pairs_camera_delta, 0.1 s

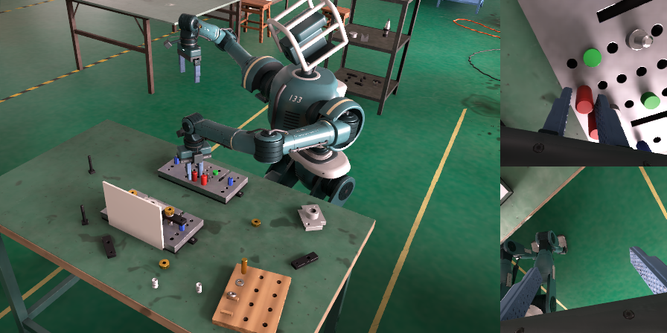R -244 -372 1835, -5 83 56, -57 -49 66, 110. L -198 30 1625, -5 83 56, 90 -20 38, 30. Base. Camera 1003, 5 -83 -56

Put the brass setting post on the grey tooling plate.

L: position x=+1 y=-9 z=-7 rotation rx=+0.1 ry=+0.0 rz=+0.0 | base forward=+0 left=+0 turn_left=+0.0
